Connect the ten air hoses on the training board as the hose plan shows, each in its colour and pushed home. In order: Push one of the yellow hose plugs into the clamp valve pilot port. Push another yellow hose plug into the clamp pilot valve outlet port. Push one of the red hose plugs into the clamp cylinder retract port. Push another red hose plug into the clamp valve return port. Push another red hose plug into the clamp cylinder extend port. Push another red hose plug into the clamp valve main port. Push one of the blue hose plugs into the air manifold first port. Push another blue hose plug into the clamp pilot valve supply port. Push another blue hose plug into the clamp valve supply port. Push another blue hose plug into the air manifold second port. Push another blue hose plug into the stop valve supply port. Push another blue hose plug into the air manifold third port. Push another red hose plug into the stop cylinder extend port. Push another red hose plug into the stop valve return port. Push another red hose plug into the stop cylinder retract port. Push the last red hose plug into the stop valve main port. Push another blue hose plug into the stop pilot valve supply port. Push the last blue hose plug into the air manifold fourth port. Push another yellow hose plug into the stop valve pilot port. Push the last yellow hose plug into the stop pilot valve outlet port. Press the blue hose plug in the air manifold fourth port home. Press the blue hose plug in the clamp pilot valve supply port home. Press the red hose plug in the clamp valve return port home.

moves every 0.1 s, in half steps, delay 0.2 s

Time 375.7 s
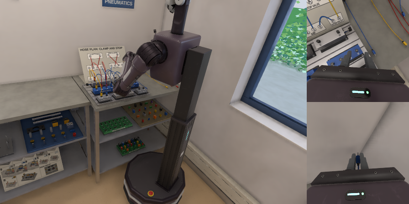C531 R524624761506542591591460513013e589598651 L486662621498582558600500502040e470637513

R510454491493500528500
R512452489493500531500
R513454488493498534500
R516454488493498534500
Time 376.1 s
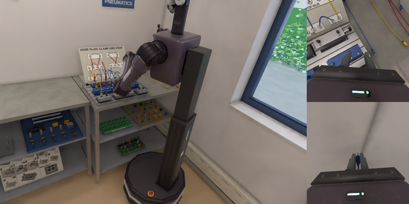C531 R526613760498546589597478513013e591599650 L486661621498582558600500502040e470637513

R515458489493498534500
R513464488494498532500
R512468489494500529500e495518494
R509474489496500525500
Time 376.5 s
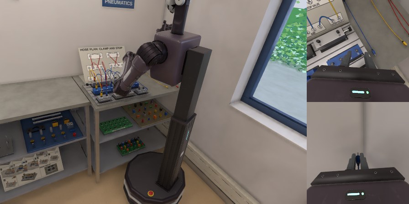C531 R529604758485548586599504515013e593601649 L486661621498582558600500502040e470637513

R505478490496498522500
R505484490498498515500
R505490493498500510500
R503494494
